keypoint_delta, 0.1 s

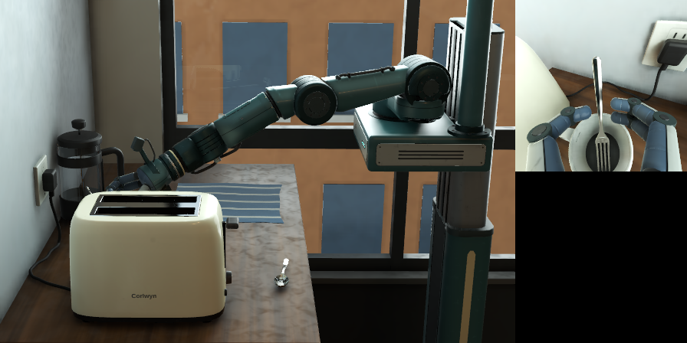R -283 598 1579, -82 43 -39, -43 0 90, 22, tips 0 -19 108, 10 17 109, -10 18 109. Camera 724, 0 32 95, 100 -1 0

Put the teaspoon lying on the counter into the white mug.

R534476511514521497508519504t500500500i500500500m500500500
